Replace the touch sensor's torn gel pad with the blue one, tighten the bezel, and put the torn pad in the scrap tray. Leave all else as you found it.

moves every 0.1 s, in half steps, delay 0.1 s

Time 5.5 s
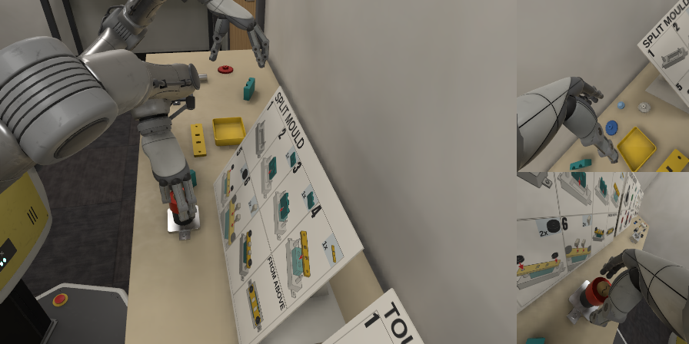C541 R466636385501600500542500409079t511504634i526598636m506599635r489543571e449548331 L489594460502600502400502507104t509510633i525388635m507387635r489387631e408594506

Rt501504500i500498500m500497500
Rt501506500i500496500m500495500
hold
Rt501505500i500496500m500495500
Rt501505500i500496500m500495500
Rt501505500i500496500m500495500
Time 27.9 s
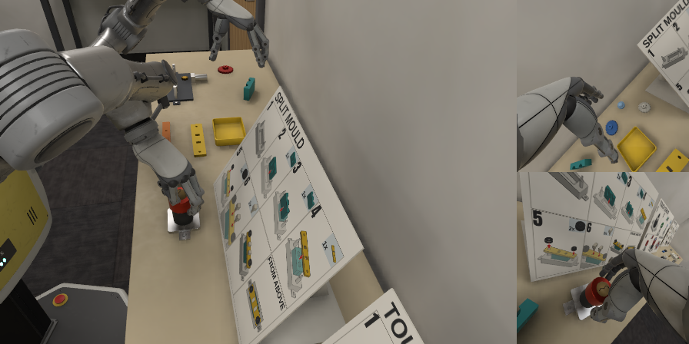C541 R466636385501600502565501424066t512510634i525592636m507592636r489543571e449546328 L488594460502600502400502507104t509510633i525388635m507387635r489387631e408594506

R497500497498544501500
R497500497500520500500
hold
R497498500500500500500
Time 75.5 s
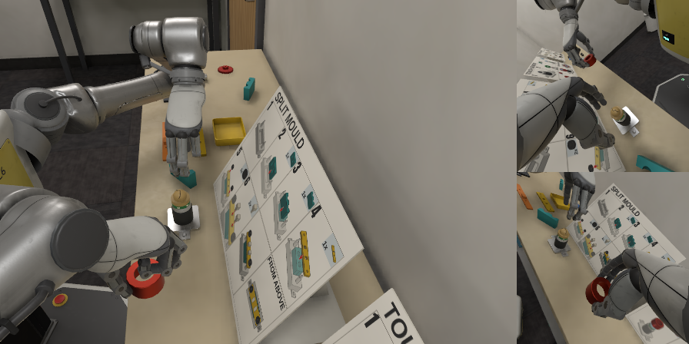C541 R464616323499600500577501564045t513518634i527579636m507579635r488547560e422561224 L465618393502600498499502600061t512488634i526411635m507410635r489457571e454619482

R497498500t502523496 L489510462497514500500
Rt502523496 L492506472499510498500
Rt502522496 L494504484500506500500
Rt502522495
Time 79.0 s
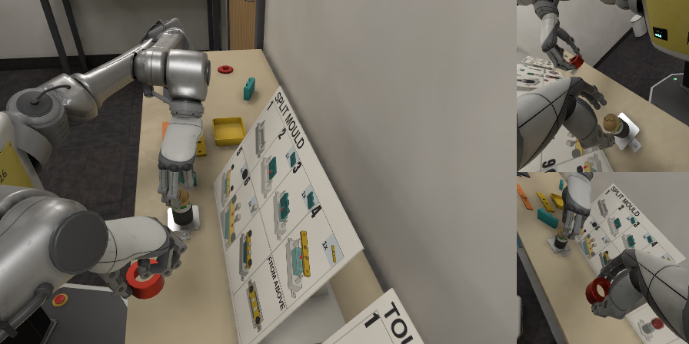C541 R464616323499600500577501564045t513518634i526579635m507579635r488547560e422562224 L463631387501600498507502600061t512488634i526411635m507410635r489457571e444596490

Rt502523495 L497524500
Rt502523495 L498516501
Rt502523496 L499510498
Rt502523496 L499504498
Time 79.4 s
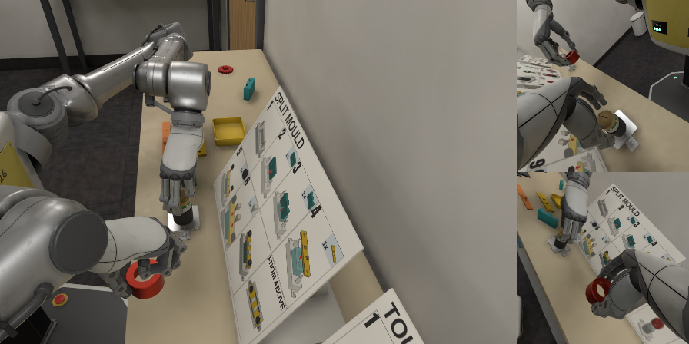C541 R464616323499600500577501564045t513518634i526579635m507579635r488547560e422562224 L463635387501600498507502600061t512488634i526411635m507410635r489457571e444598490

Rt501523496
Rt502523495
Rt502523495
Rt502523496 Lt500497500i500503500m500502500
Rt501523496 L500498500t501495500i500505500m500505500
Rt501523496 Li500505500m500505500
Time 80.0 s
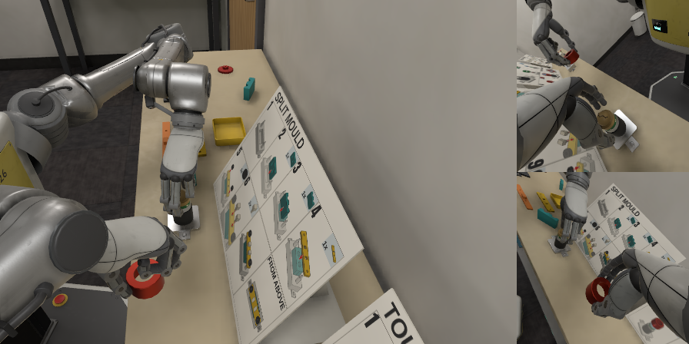C541 R464616323499600500577501564045t513518634i526579635m507579635r488547560e422562224 L463635386501600498507502600057t513485634i526413635m507412635r489457571e444598490

Rt501523495 Lt501496500i500505500m500505500
Rt501523495 Lt501496500i500505500m500505500
Rt501523495 Li500505500m500505500
Rt501523496 Lt501496500i500505500m500505500
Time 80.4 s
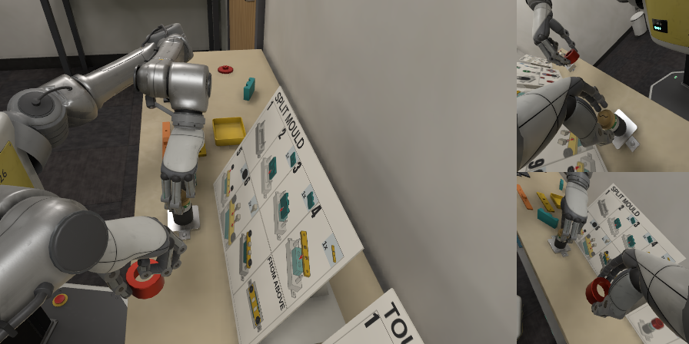C541 R464616323499600500577501564045t513518634i526579635m507579635r488547560e422562224 L464635386501600498507502600045t513480634i526420635m507419635r489457571e444598490

Rt501523496 Lt501496500i500505500m500505500
Rt501523496 Lt501496500i500505500m500505500
Rt501523495 Lt501496500i500505500m500505500
Rt501523495 Lt501496500i500505500m500505500
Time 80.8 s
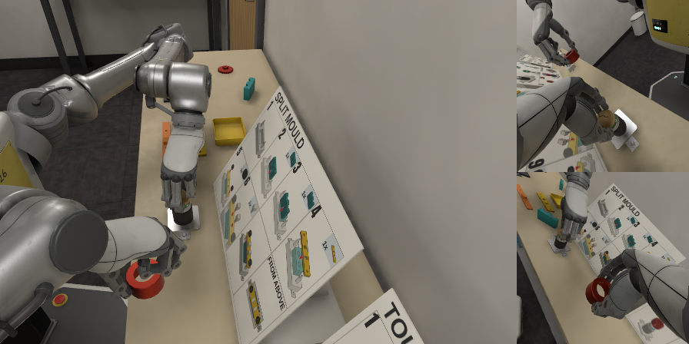C541 R464616323499600500577501564045t513518634i526579635m507579635r488547560e422562224 L464635386501600498507502600036t514477634i526425636m507425635r489457571e444598490

Rt501523495 Lt500501500i500501500m500505500
Rt501523495 Lt500496499i500502499m500501499
Rt501523496 Lt501491498i499503499m500503498r500499498
Rt501523496 Lt501491498r500500497
Rt501523495 Lt500492499r500500497
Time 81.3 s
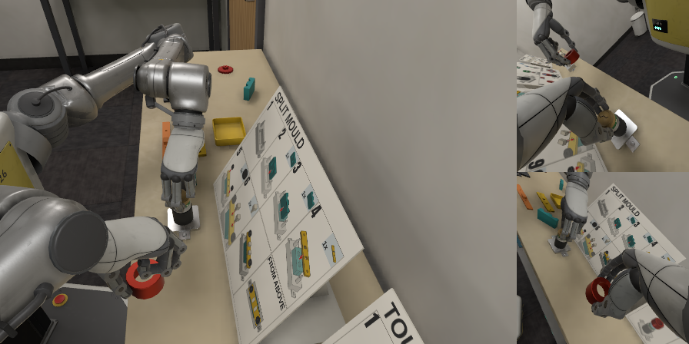C541 R464616323499600500577501564045t513518634i526579635m507579635r488547560e422562224 L464635386501600498507502600034t514476634i526426635m507426635r489456570e444598490

Rt501523495 Lt500493499i500504499r500500497
Rt501523495 Lt500494499r500500497
Rt501523495 Lt500493499r500500497
Rt501523496 Lt500493499r500499497
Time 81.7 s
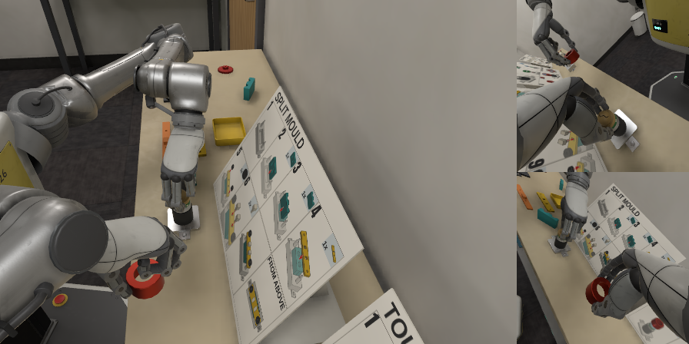C541 R464616323499600500577501564045t513518634i526579635m507579635r488547560e422562224 L464635386501600498507502600033t514476634i526426635m507426635r489456566e444598490

Rt501523496
Rt501523495
Rt501523495 Lt500492498r500499498
Rt501523495m500490498 Lt500492498
Rt501523495 Lt500492498i499504499r500499498
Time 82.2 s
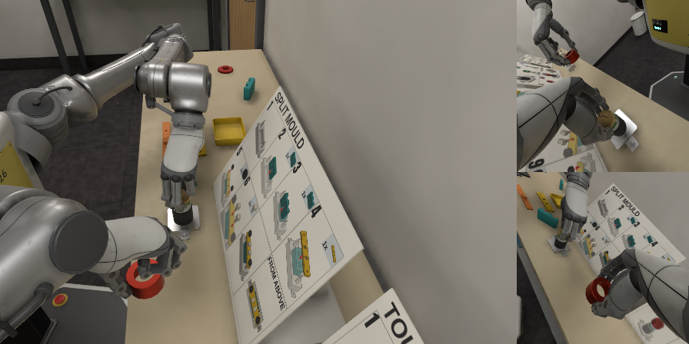C541 R464616323499600500577501564045t513518634i526579635m507579635r488547560e422562224 L464635387501600498507502600033t514475634i526426635m507426635r489455562e444598490

Rt501523496 L497496500t500492499m500504499r500499499
Rt501523495i498488498 L497494500t500492499r500499499
Rt501523495 L500490500t500491499i499505499
Rt501523495 L500486500t500491498
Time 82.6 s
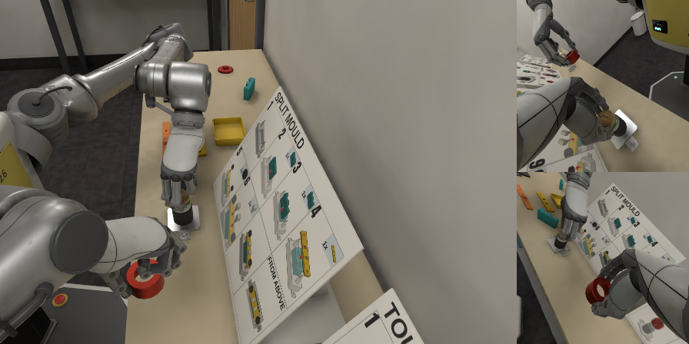C541 R464616323499600500577501564045t513519634i526579636m507579636r488547560e422562224 L464634387501600498507502600033t514476634i526427635m507426635r489454561e444597490

Rt501522496 L499482498t500491498
Rt501522496 L497482500t500491498
Rt501522495 L497482500t500491499
Rt501522495 L497482500t500490499
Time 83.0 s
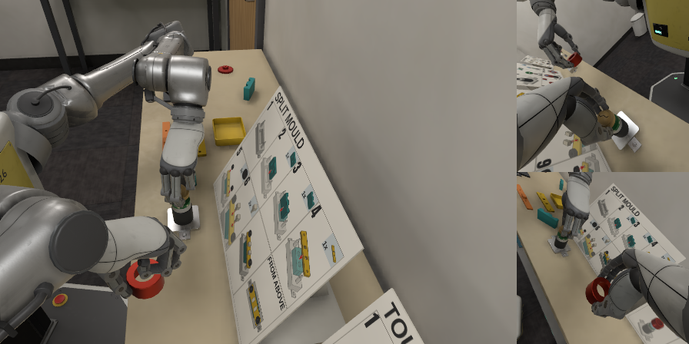C541 R464616323499600500577501564045t513519634i526579636m507579636r488547560e422562224 L464631386501600498507502600033t514475634i526426635m507426635r489454561e444596489

Rt501522495 L497482500t500490498
Rt501522496 L499482498t500490498
Rt501522496 L500482500t500490498
Rt501522496 L498484501t500491498m500505499
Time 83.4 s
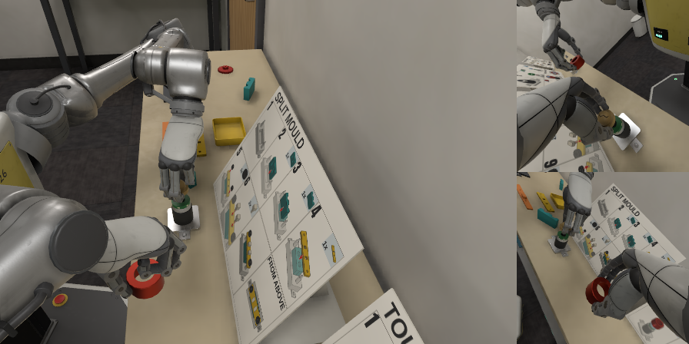C541 R464616323499600500577501564045t513519634i526579636m507579636r488547560e422562224 L464627386501600498507502600033t514475634i526426635m507426635r489454561e444594489

Rt501522496m499490497 L497488500t500491498
Rt501522496 L497492500t500491498
Rt501522496 L497494500t500490498
Rt501522496 Lt500490498
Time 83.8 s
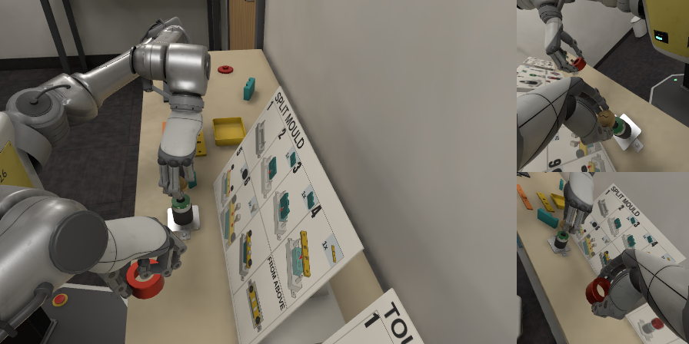C541 R464616323499600500577501564045t513518634i526579636m506579635r488547560e422562224 L464625387501600498507502600033t514475634i526426635m507426635r489454561e444594489

Rt501523496 Lt500490498
Rt501523496 Lt500490498
Rt501523496 Lt500490498
Rt501522496 L501498504t500490498
Rt501522495 L503496519499498498500t500490498
Rt501522495 L504496539500496500500t500490498
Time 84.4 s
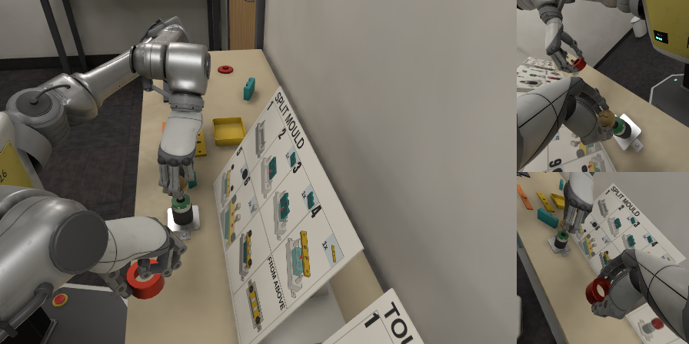C541 R464616323499600500577501564045t513518634i526579636m506579635r488547560e422562224 L464625387501600498507502600033t514475634i526426635m507426635r489454561e443593490

Rt501523496 L505494559500494500500t500490498e444486536
Rt501522496 L509494573500492500500t500490498
Rt500522496 L509494579500492500500t500490498
Rt500522496 L509494579500492500500t500490498
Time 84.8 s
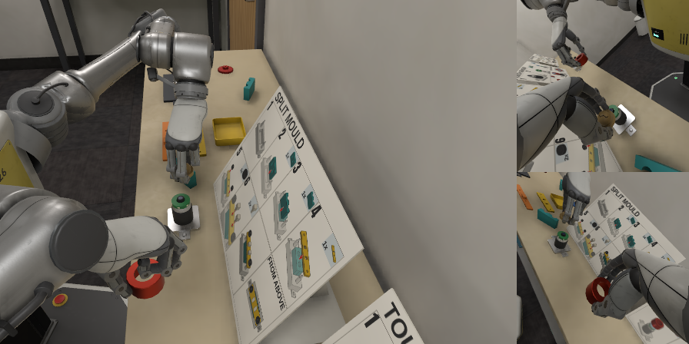C541 R464616324499600500577501564045t513518634i526579636m506579635r488547560e422561224 L465625400502600497502503600033t514475634i526426635m507426635r489454561e428590498

Rt500522496 L510492578503492500500t500490498
Rt500523496 L510492578503492500500t500490498
Rt500523496 L512494576503492500500t500490498
Rt500523495 L512496576501492502500t500490498
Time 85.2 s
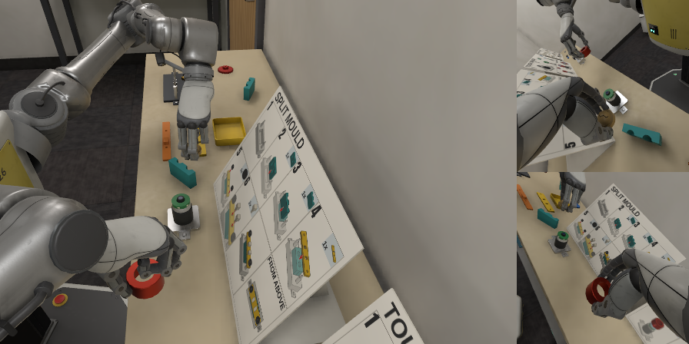C541 R464616323499600500577501564045t513518634i526579636m506579635r488547560e422561224 L468623417502600497496503600033t514475634i526426635m507426635r489454561e412585503

Rt500522495 L515500576501490502500t500490498
Rt500522495 L518504577502490499500t499490498
Rt500522495 L521510574502490499500t499490498
Rt500522496 L523512574503488500500t499490498
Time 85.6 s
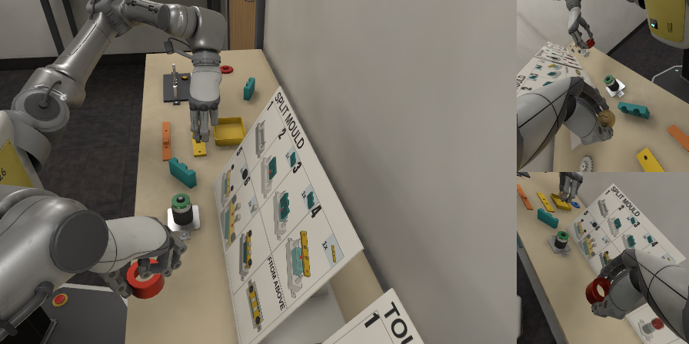C541 R464616324499600500577501564045t513518634i526579636m506579635r488547560e422561224 L471624434502600497489503599033t514475634i526426635m507426635r489454561e401579504

Rt500522496 L523514574503488500500t499490498
Rt500522496 L521514574502488499500t499490498
Rt500522496 L522514573502488499500t499490498
Rt500522496 L522512573503488500500t499490498
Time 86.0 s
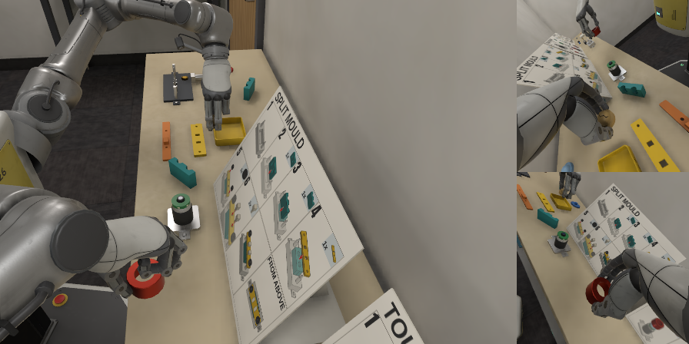C541 R464616324499600500577501564045t513518634i526579636m506579635r488547560e422561224 L476628450503600497480503598033t514475634i526426635m507426635r489454561e396576503

Rt500522496m501490497 L521514571501488502500t499490498
Rt499522496 L520516567502488499500t499490498
Rt499522496 L518526558502490499500t499490498
Rt499523496 L513534544502492499500t499490498
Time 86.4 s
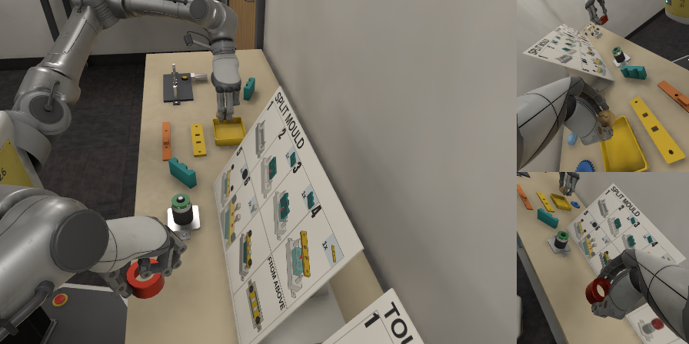C541 R464616324499600500577501564045t513518634i526579636m507579635r488547560e422561224 L480631465503600497472503596033t514475634i526426635m507426635r489454561e395576503

Rt499523496 L508538525t499490498i500505499
Rt499523496 L503536513t499490498
Rt499523495 L500528503t499490498
Rt499523495 L496520498t499490498
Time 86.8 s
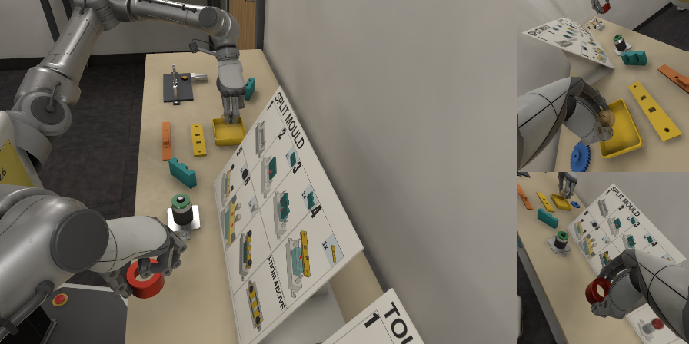C541 R464616324499600500577501564045t513518634i526579636m507579635r488547560e422561224 L482640470503600498469503595033t514475634i526427635m507426635r489454561e396578504

Rt499523495 L497510497t499490498
Rt499523495 L499500498t499490498
Rt499523495 Lt499490498
Rt499523495 Lt499490498
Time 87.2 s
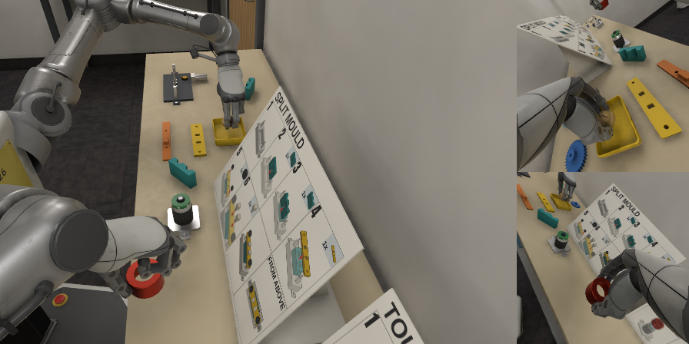C541 R464616324499600500577501564045t513518634i526579636m507579635r488547560e422561224 L482642470503600498469503595033t514475634i526427635m507426635r489454561e396578504

Rt499523495 Lt499490498
Rt499523495 Lt499490498
Rt499523495 L497496497t499490498
Rt499523495 Lt499490498
Rt499523495 Lt499490498
Rt499523495 Lt499490498
Rt499523495 Lt499490498m500505498
Rt499523495 Lt499490498
Rt499523495 L499500498t499490498
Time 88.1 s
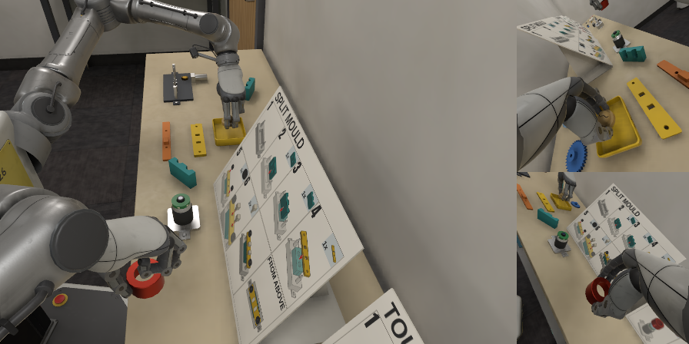C541 R464616324499600500577501564045t513518634i526579636m507579635r488547560e422561224 L482642470503600498469503595033t514475634i526427635m507427635r489454561e396578504

Rt499523495 L499506498t499490498
Rt499523495 L497512500t499490498
Rt499523495 L497516500t499490498
Rt499523495 L497520500t499490498
